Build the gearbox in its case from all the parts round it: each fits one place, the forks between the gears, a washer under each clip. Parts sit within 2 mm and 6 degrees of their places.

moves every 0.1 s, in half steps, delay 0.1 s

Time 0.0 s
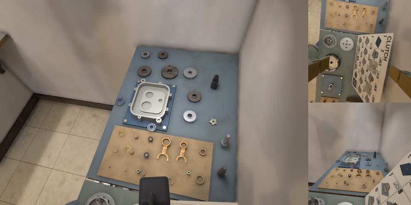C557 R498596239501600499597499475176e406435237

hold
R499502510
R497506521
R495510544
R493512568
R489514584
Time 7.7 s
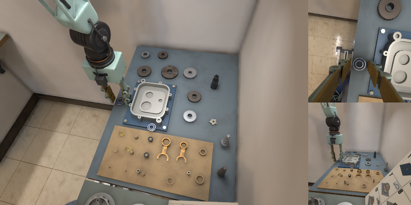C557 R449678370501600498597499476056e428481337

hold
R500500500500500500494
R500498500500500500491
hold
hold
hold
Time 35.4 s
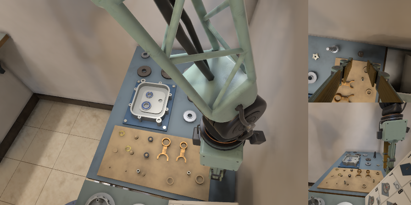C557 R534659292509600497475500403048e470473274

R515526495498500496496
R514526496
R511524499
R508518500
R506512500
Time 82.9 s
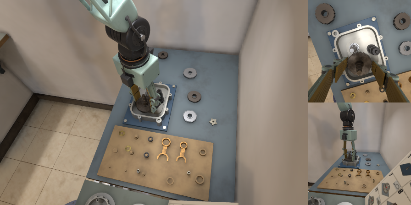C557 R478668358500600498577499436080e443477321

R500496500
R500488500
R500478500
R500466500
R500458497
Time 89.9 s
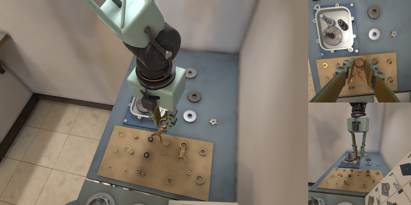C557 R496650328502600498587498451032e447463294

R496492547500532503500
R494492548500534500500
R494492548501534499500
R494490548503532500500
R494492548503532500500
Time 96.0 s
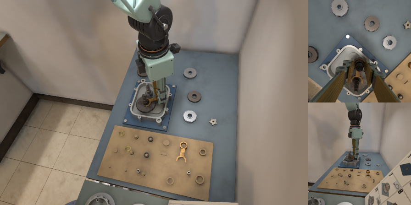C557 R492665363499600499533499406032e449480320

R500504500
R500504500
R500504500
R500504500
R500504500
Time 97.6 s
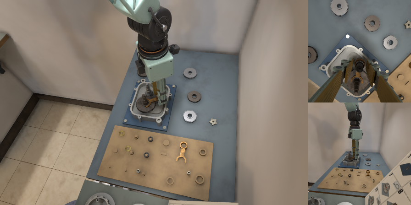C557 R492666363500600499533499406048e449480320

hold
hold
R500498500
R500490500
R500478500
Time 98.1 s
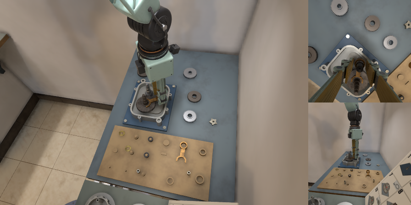C557 R492666363500600499533499406042e449480320

R500468500
R501462499
R501454499
R500448500
R500452500
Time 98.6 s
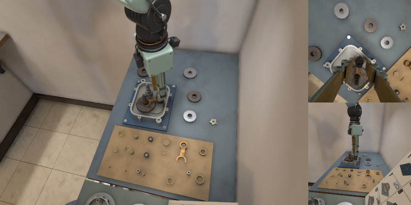C557 R492657363500600499533499406042e445475316

R500464500
R500480500
R500494500
hold
hold
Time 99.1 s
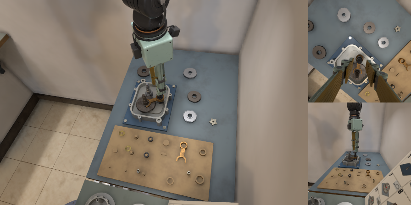C557 R492649363500600499533499406042e442470313

R499500507500496500500
R497500516500490500506
R493500532500480500500
R491498543500472500504
R490500550500470500500
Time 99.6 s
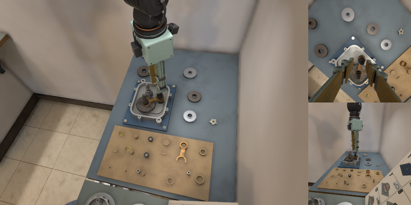C557 R491649366500600499541499409046e441471315

R489500552500468500500
R487500550500466500503
R489500552503466500503
R490502553503468500500
R492500554503468500500
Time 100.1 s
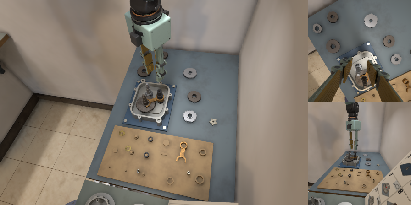C557 R489649380500600498566498425049e439475322

R489504554501468501500
R486508555503468500500
R483514555504466498503
R482514553504466498500
R482514556504468498500
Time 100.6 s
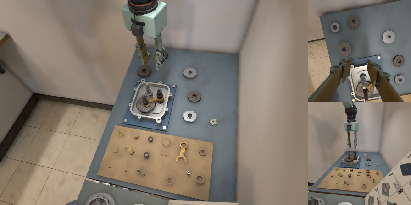C557 R486650395501600498586499449052e437480331

R484516558503468500500
R484516558504468498500
R485516556506468500500
R485516556506466500506
R486514555504466501503
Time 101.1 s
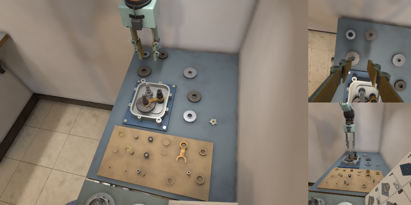C557 R482654411501600500598499478052e434487340

R485514553504468501500
R486518555506468500500
R485522553506470500500
R486526549503472500500
R491530540503478500500
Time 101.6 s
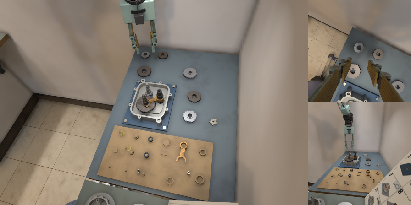C557 R478659426500600502600499509055e433495348

R492534533503484500500
R493536529506486500504
R493534523503488500500
R495524514503494500500
R498514509503496500500
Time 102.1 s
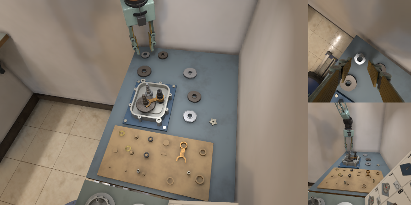C557 R475668435500600503597499525058e433504355

R499506501503498500497
R500502500
R501500499500500500507
R501500499500500500515
hold
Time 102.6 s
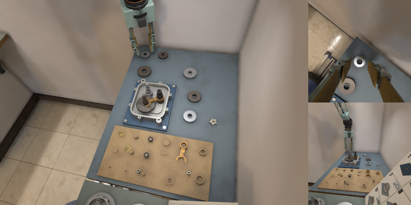C557 R475670436500600504596499527056e433505356

hold
R500500500500500500484
hold
hold
hold
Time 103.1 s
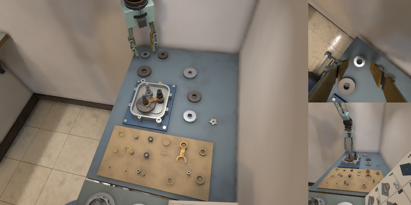C557 R475670436500600504596499527065e433505356

hold
R499502501
R499504501
R500510500
R501514499
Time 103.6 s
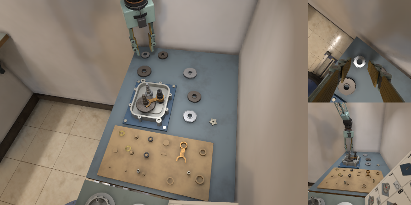C557 R475670436500600504596499527056e433505356

R501518499
R500516500
R500516500
R500516500
R500514500
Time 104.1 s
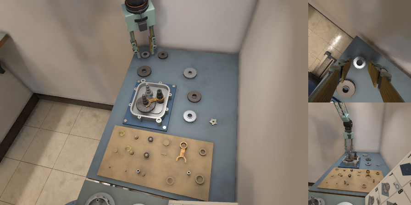C557 R475674436500600504596499527056e434508358

R500508500
hold
hold
R499500501500500500489
hold
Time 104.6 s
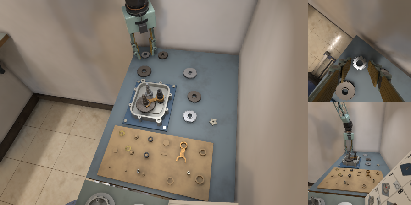C557 R475676436500600504596499527056e435509358

R500502500
hold
R500500500500500500484
hold
hold
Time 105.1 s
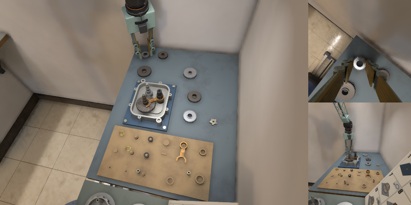C557 R475677436500600504596499527040e435509358

hold
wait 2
R501492501
R501482501
R500468497
R501454490
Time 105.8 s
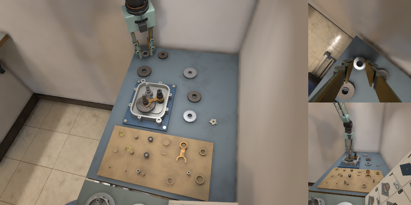C557 R475675437500600504596499527039e434508358

R503436476
R503426460
R504426445
R506430436
R511444421
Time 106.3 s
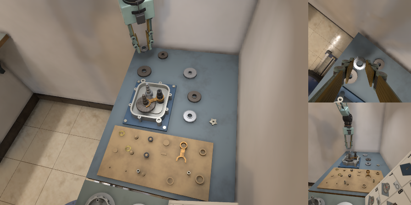C557 R476659428501600506596498527039e432494348

R513460410
R513474404
R510478402
R513482402
R516488404
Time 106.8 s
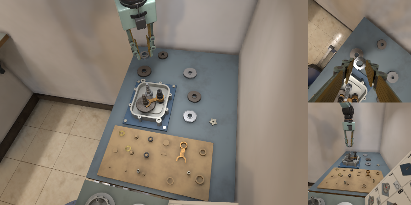C557 R479648405500600506596498527039e432478331

R513496410
R508502416
R506504425
R505504432
R503506446
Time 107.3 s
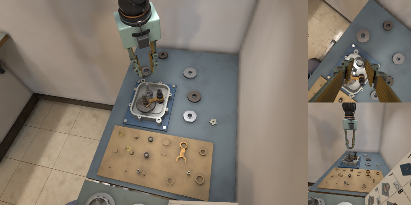C557 R482647381500600506596498527039e435470318

R501506463
R500504479
R502502489
hold
hold
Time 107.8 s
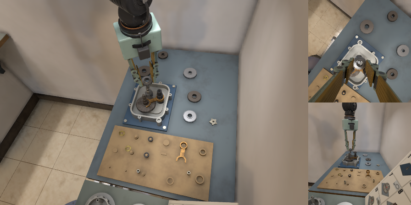C557 R482648372500600504596499527039e436468315

hold
R499502499
R499506499
R499512499
R500516500
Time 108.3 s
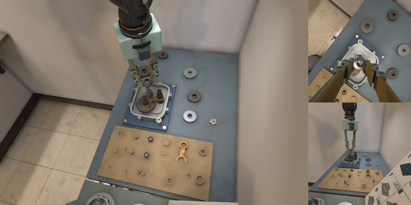C557 R482649372500600504596499527039e436469315

R500518500
R501520499
R501524499
R500526500
R500524500
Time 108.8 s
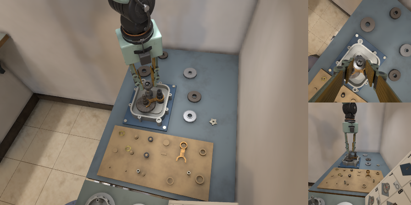C557 R482653372500600504596499527039e439472318

R500520497
R500514497
R499508499
hold
hold
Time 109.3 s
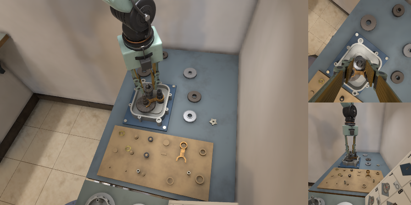C557 R482659371500600504596499527039e441474320

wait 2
R501500501
hold
R500500503
R499500501
hold
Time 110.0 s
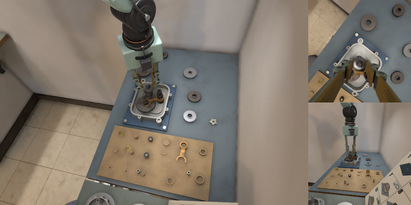C557 R482659372500600504596499527039e441474320

R500500500
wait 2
R500500500
R500502500
R500504500
hold
R499502501
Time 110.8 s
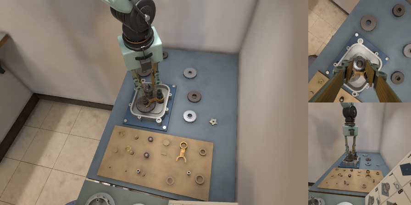C557 R482660372500600504596499527039e441475320

R499504499
R499506499
R500504500
R499502501
hold
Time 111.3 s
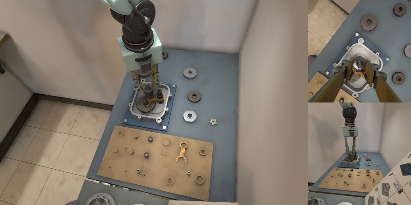C557 R482661372500600504596499527039e441475321

R500500500
hold
hold
R500502500
R500504500
R501508499
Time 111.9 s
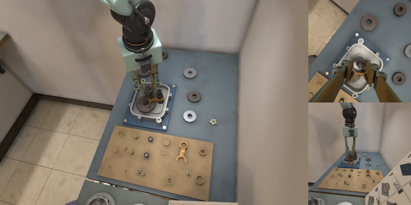C557 R482661372500600504596499527039e441476321

R501508499
R501510499
R500510500
R500510500
R500506500
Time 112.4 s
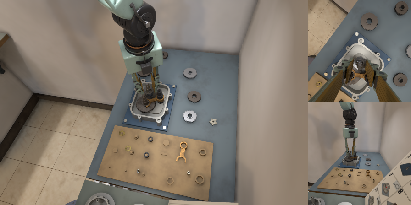C557 R482664372500600504596499527039e442477322

R500506500
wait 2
R500504500
R500500500500500500515
R500500500500500500503
R500500500500500500511
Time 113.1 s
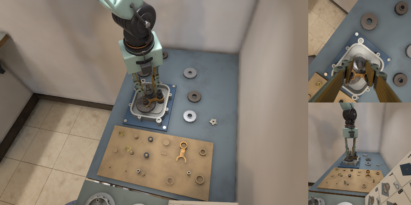C557 R482664372500600504596499527039e442477322

hold
R500498500
R500492500
R500484500
R500474500
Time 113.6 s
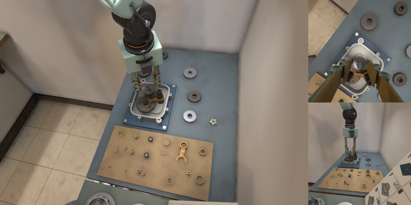C557 R482663372500600504596499527050e442477322

R500466503
R500456500
R500452497
R501456499
R500468500
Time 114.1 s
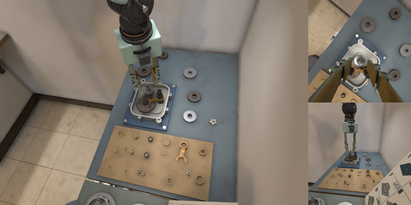C557 R482652371500600505596499527050e438471317

R500486500
R500496500
hold
hold
R498502506500504500500
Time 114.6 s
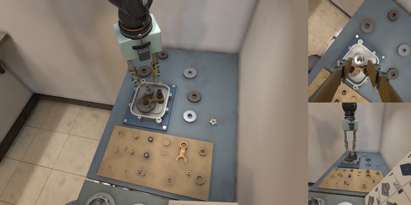C557 R482649372500600504596499527050e436468315

R498502514500510500503
R497504527499520499500
R495504536497526500500
R494504543497530500500
R495502541499532499505
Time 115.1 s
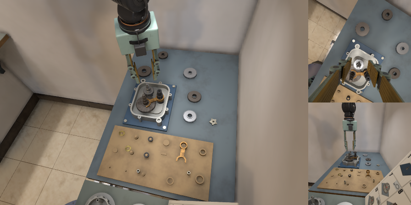C557 R481649378500600503599499511053e435470318

R493500542499532499500
R491500540500532500500
R494504543500532500500
R493510544500532500507
R493520544500532500500
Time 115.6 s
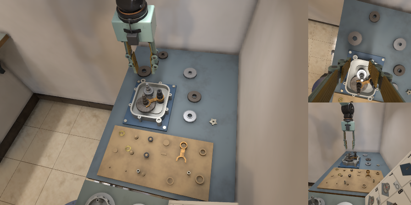C557 R479650387501600501599499483059e433474325

R492528539500532500504
R492536539500532500500
R491540540500532500504
R493542542501530499500
R490544542503530500506
